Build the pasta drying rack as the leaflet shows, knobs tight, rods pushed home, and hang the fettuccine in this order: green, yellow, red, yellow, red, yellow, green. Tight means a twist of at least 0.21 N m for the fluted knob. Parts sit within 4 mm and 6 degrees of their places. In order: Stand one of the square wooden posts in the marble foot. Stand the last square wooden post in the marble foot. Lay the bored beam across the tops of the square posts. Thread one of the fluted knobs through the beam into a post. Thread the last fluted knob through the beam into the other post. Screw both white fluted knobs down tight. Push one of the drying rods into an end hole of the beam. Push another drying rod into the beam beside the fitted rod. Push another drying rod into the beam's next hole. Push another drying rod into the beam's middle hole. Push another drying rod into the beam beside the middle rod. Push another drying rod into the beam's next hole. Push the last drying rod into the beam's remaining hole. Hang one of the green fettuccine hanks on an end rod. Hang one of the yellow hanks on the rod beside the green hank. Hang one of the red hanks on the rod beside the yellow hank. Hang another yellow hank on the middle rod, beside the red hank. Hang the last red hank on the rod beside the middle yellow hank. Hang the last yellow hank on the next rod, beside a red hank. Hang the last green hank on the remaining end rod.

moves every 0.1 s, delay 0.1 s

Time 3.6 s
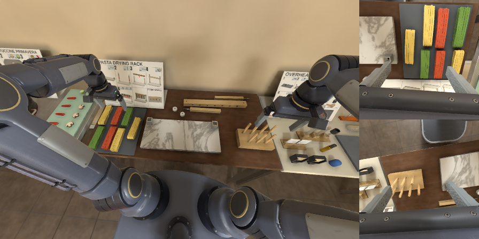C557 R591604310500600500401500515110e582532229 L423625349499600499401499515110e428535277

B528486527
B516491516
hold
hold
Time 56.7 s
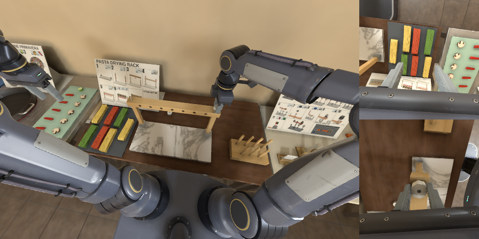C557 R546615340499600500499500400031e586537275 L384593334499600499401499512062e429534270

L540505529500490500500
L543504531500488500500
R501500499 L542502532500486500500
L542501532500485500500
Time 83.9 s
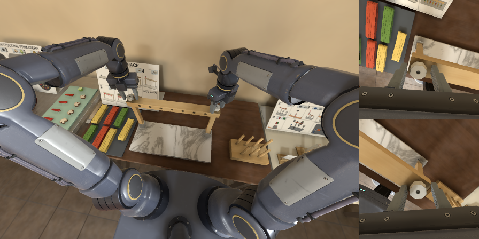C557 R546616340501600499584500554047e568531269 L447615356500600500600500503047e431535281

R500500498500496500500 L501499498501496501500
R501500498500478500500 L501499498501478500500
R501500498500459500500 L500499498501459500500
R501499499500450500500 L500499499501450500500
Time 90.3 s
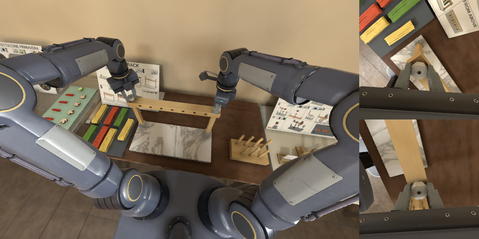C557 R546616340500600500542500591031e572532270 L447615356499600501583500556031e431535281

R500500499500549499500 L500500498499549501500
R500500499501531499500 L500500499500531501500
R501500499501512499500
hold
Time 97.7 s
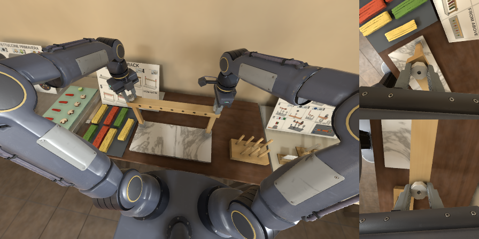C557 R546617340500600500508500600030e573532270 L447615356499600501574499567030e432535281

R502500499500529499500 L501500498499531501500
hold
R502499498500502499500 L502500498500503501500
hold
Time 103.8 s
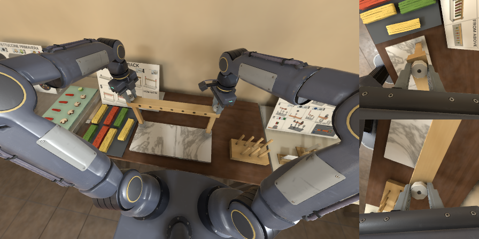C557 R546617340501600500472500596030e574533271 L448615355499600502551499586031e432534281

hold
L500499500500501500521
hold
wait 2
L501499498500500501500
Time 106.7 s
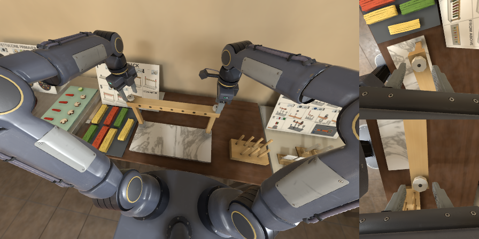C557 R547609340501600500514500599052e573532268 L448608355499600502551499586052e432534279

R530476479500484500500 L525488482502494494500
R540483472500477500500 L535499475503490491500
R545488469500471500500 L542506471503486487500
R544492470499469499500 L545512471502483484500
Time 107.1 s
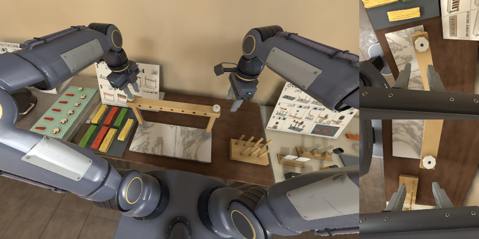C557 R558599332500600501490500600052e581531257 L457603349507600505541492591032e432533271

R542494471499468499500 L547515471502482483500
R540496472500468500500 L546515472501481481500
R539497472500468500500 L545515472500480480500
R540497472499467499500 L546516473499481479500
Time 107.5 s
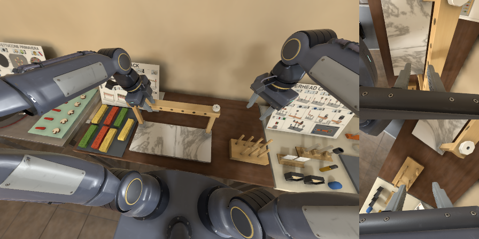C557 R574596322500600501451500587052e587532242 L475608338526596512517483597032e430532260

R542496472499467499500 L548516474497482478500
R544496471500467500500 L548516477496483479500
R545496469500468500500 L549517479496485481500
R543497470500473499500 L549518482496488483500
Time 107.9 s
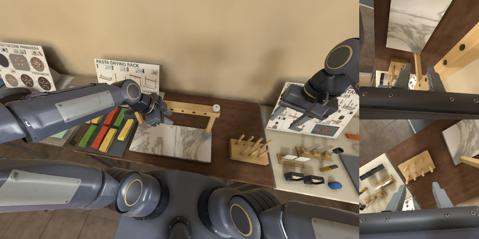C557 R592595310500600501416500554052e589534230 L495615327550584520484486598032e429533256

R542496472500478499500 L550519484496490485500
R530496480499486500500 L548519488497493490500
R519497487499492499500 L548520490499496495500
R509499494 L549520492500499497500
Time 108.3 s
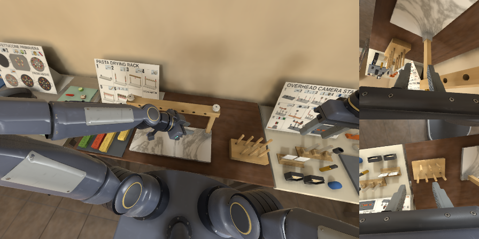C557 R611593298500600501402500519052e589536222 L516624320564573526465497594032e432532270

R502499498500499500500 L551519494
L551518498
L552519500500500500500e553513541
R499500499 L550520502
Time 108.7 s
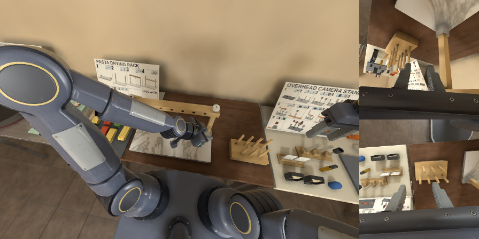C557 R614593296500600501401500514052e589536221 L540634318566571526463499593032e450534293

L549521503
L549522503
L549522503
L546523504
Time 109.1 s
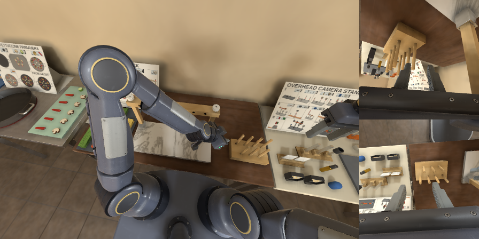C557 R614593296500600501401500514052e588536221 L561643319565571526463500593032e472542305

L541523505
L528519505
L516512503
L507506502e507509507
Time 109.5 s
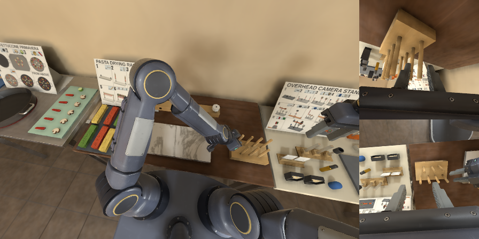C557 R614593296500600501401500514052e588536221 L578652321565571526463500593032e489551310

Le501505505
hold
hold
hold
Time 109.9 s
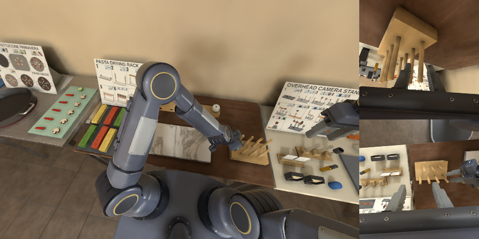C557 R614593295500600501401500514052e588536221 L580654322565571526463499593032e491553311

hold
R498499499 L498499499
R497499499 L497499499
hold
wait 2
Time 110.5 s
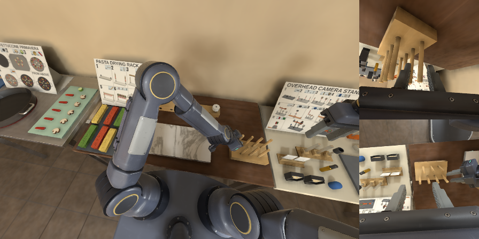C557 R613593295500600500401500514052e588536221 L580654322566571526463499593032e490553312

L504505503
L509510506
R499499500 L513515508
L515515507500499500500
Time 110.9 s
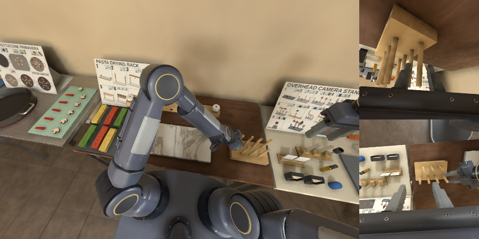C557 R614593296500600501401500514052e588536221 L583657324565571526463499593032e493556313

L512512505
L508508503
L503504501
hold
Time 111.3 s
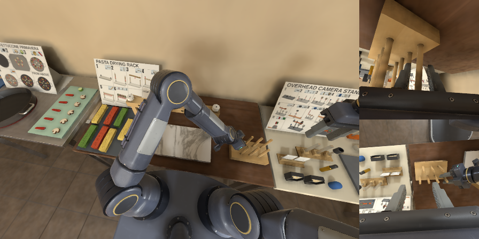C557 R613593296500600501401500514052e588536221 L588662326565571527462499593032e498561314

hold
L499499500500500500468
hold
hold
L499499499
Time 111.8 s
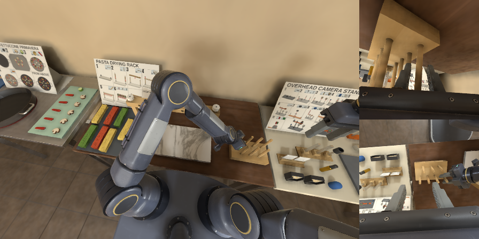C557 R613593296500600501401500514052e588536221 L588662326565571527462499593024e499562315

hold
hold
L499498499
L499493499
L499487499
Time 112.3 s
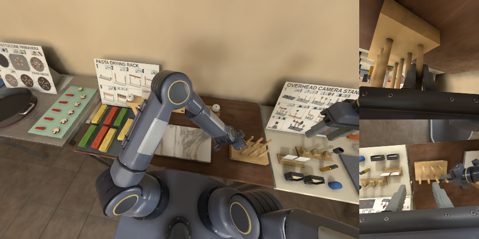C557 R613593296500600500401500514052e588536221 L588662326565571527462499593011e499561314

L499483499
L499480500
L499483500
L499487499
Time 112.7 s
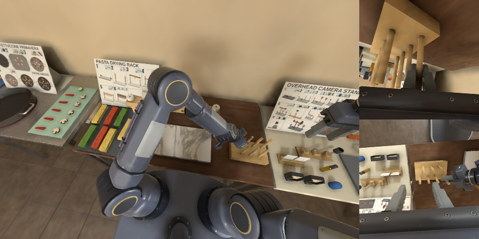C557 R613593296500600500401500514052e588536221 L588656326565571527462499593011e498555309

L499492499
hold
hold
hold
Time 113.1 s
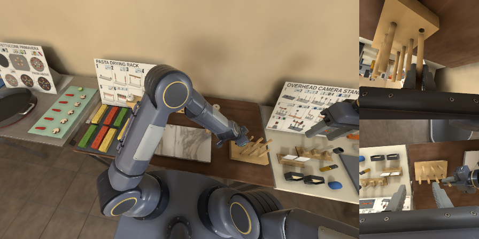C557 R613593296500600500401500514052e588536221 L588652326565571527462499593011e497552306

L496491498495493497500
L492483497489486495500e488490496
L487481496485480493500
L484483495483477492500
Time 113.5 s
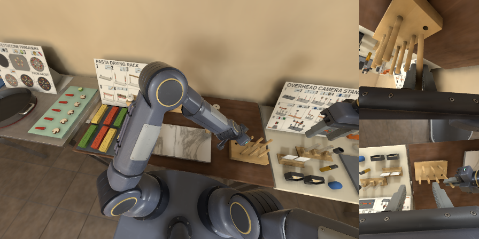C557 R613593296500600500401500514052e588536221 L586648325565571528450511586011e495550305

L482485495481475491500
L483488494481475491500
L483490495482475490500
L484491495482474490500
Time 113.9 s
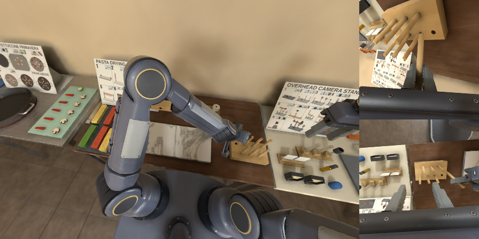C557 R613593296500600500401500514052e588536221 L579642323563570533427540555011e486547306

L485492495482475489500
L485493494482475489500
L485494495482475489500
L485494495482475488500
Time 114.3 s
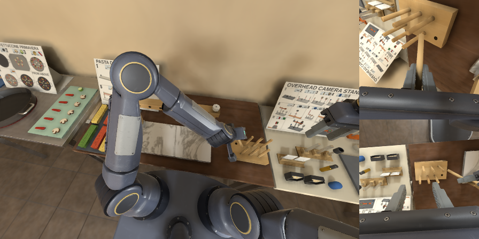C557 R614593296500600501401500514052e588536221 L573639321561570538422562511011e480546309

L485493496483476488500
L486493496483476488500e489501507
L486494495483475487500e490502507
L486495495483475486500
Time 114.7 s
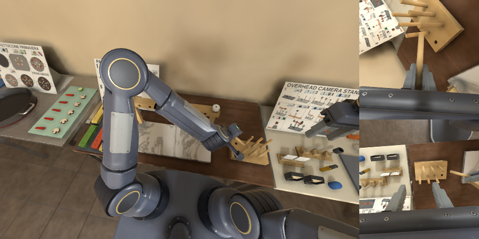C557 R614593296500600501401500514052e588536221 L567637319559569542439572467011e475546311

L486495496483476486500
L486494496483476486500
L485495496484475486500
L485495495484475485500
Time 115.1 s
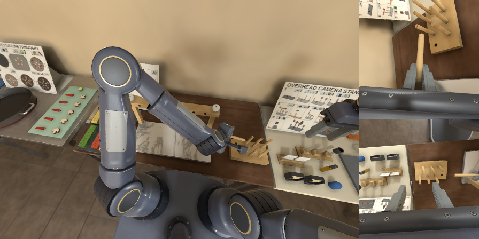C557 R614593296500600500401500514052e588536221 L562634317558568546473568432011e471547312

L486495495484476484500
L486495495484476485500
L486495496484476484500
L485495496484476484500
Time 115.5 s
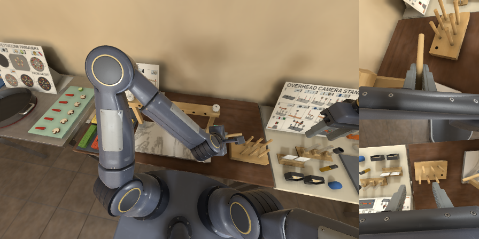C557 R614593296500600501401500514052e588536221 L556632315555566550516551415011e467546312

L485494496485477483500e492502503
L485494496485477483500
L485495495485477483500
L484494496485476482500
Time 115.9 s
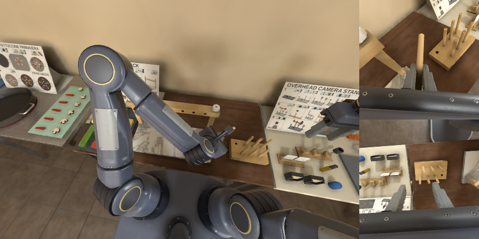C557 R614593296500600501401500514052e588536221 L550630314554564554556522420011e464547313

L483494496485477482500
L482493496485476482500
L481493497486477482500
L480493498486478481500
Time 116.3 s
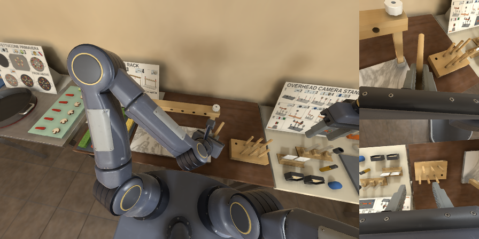C557 R614593296500600500401500514052e588536221 L543627313551563559581487443011e459545312

L479491500486477480500e481497495
L479491502487478482500e479497494
L484494507490483485500e481498495
L490496511492487489500e485500498
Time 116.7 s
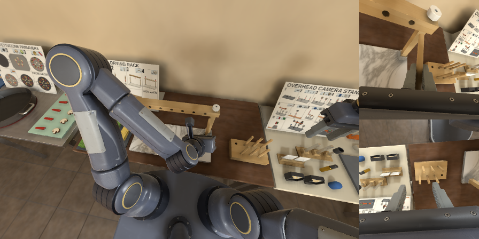C557 R614593296500600500401500514052e588536221 L534623314549561563586455477011e452544310

L496498508496494494500
L499498503499498498500
hold
hold
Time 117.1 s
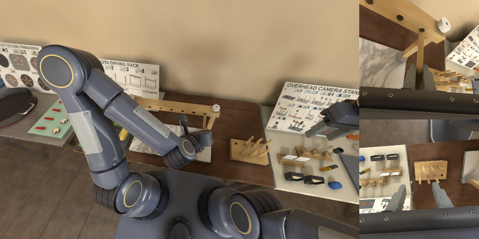C557 R614593296500600501401500514052e589536221 L533623317548560564584447487011e447544309

L499500499
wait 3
L500500503
L500500507500499500500
L500499509
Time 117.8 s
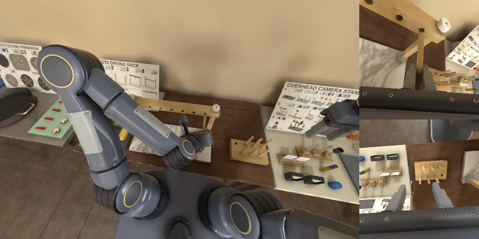C557 R614593296500600501401500514052e588536222 L533623317548560564584448486011e447544309

L501499508
L500499507
L500500506
hold
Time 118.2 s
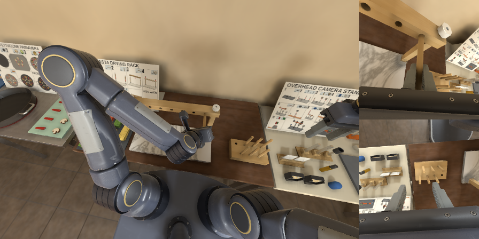C557 R614593296500600501401500514052e588536221 L533623321547560564584448487011e446545310

hold
hold
L500499505
L501499512
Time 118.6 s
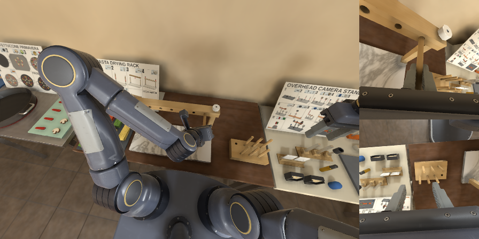C557 R614593296500600501401500514052e588536221 L533623322547560564584448487011e446545310

L501499513
L501500510
L500500507
L500499504501500500519
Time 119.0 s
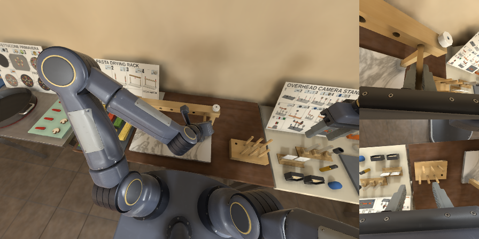C557 R614593296500600501401500514052e589536221 L534623327547560564584448487011e444546311

L499499502
hold
hold
hold
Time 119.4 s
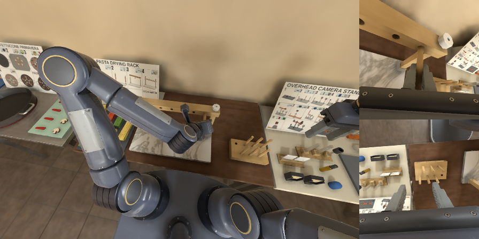C557 R614593296500600501401500514052e589536222 L534623328547560564584448487016e444547312

hold
hold
hold
Le501497496
Le503489486
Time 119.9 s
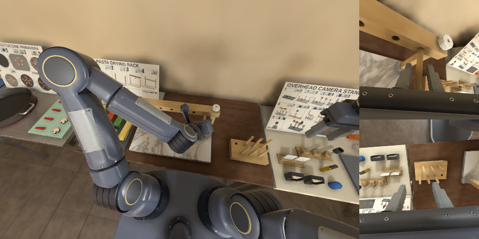C557 R614593296500600500401500514052e589536221 L534623328547560565584448487030e444547311

Le505484479
Le506484477
Le506485477
Le506487479
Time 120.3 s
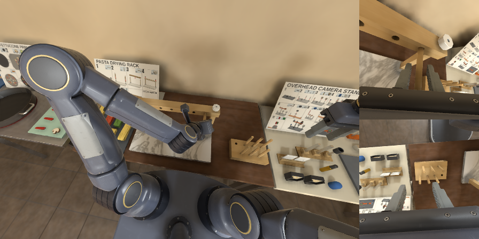C557 R614593296500600500401500514052e588536222 L534623328547560565584448487030e446541304

R497502500500501499480 L498497497e503488479
R493510501501502498500 L493492491e494489477
R487521503502505496500 L488487485
R479532505503509493500 L484482480
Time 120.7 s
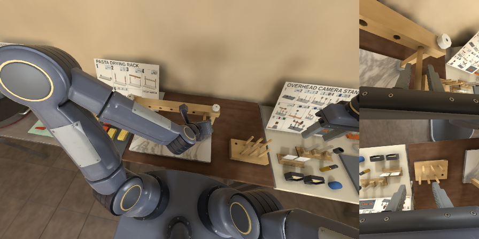C557 R612596296502600501401502517052e588537221 L533621326547560565584448487030e446536295

R473539507505514491500 L479480477500502502500
R470540508507517489500 L469481476501505507500
R467535507508518489500 L461485476502507511500
R467522505509516490500 L461490479502508511500
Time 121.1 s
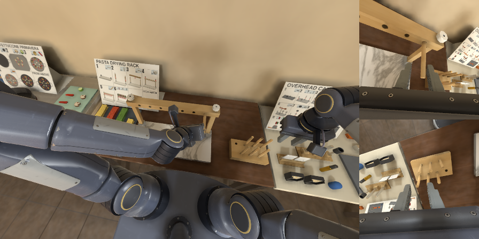C557 R601613300517598507408514538032e588537220 L522613316546562563587454482030e434532272

R468514504509515491500 L462493482502509511500e464520433
R469509505508514492500 L461494483503511513500e456530454
R471505508508513492500 L457496483502513515500e450538468
R481508511509514492500 L452497482502515517500e446547474
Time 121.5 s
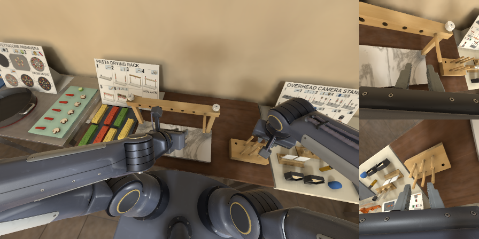C557 R587619302533594513421519559032e589536224 L505610309543567560590471468030e417540243

R498518514510515492500 L449498481502517519500
R511529516512515492500 L447499482502519520500
R516538515514516491500 L446500485502521521500
R507541509514516491500 L445500489502523521500
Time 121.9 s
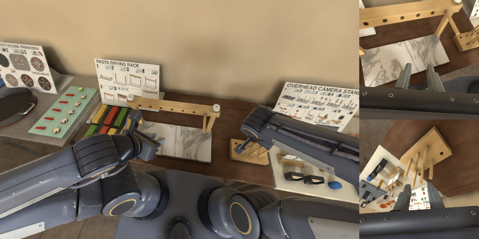C557 R587627308546587518436518575032e588533238 L487609301540575552585492447030e395564234

R490541500515515491500 L443500493501524522500
R479537493514512492500e472506574 L443501497501524522500
R482535492512510494500 L443501500500525521500
R491530495509508496500 L443500503500526520500e489531510
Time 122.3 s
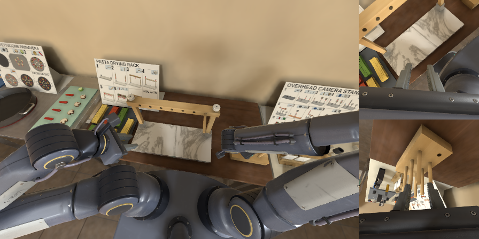C557 R583645308562574524457507590032e581533267 L460609297532586540555518418030e382588234

R502523499506505498500 L444500506499526519500e491525511
R507514501504503499500 L445501508499526518500e498512504
R505506500 L445500510498527518500e502499494
R502501499 L445500511498527517500e505489489
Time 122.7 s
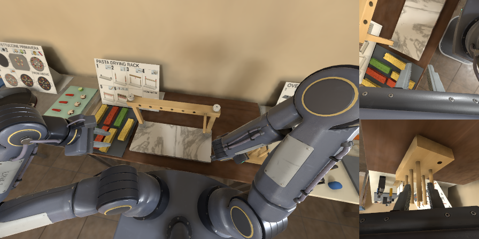C557 R583654308567570526463501593032e571539286 L437610300524593528513525404030e379600238

L445500513497527515500e506483490
L444500513496527514500e507477492
L444500513496526513500e508474493
L445499511496524512500e509471497
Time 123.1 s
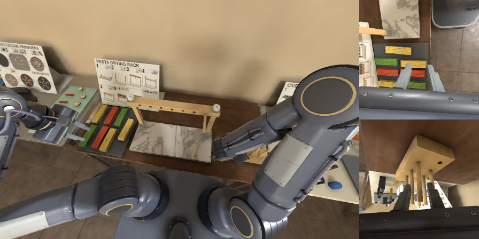C557 R583654308566570526464500593032e571539287 L414610305515598516469520407030e381595234

L444499510495523511500e510469499
L444498509495522509500e511466502
L444498509496520508500e512465505
L444497507496518507500e513465508
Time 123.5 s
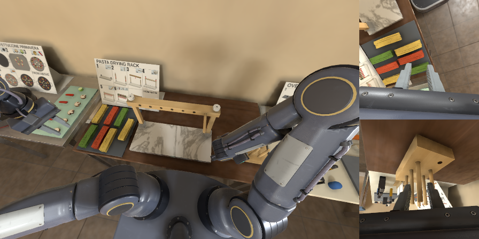C557 R583654308566570526464500593032e571539287 L390610310507600505437509423030e385583233

L447497504496515506500e513468511
L457496501497511505500e507480512
L469496499498507505500e501492510
L481496499499504504500
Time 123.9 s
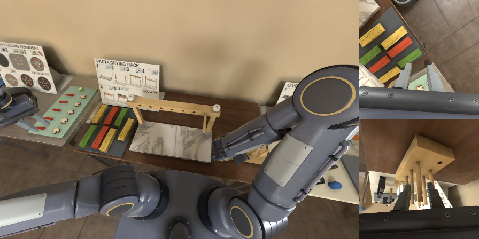C557 R584654308566570526464500593032e571539287 L370610311502600500422502437030e389571238

L492497499499501502500
hold
hold
hold
hold
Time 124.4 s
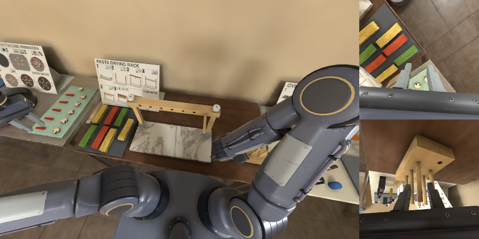C557 R584654308566570526464500593032e571539287 L366609311500600499421499439030e388571240

hold
R502500500 L502499499
R503501500
L502498499
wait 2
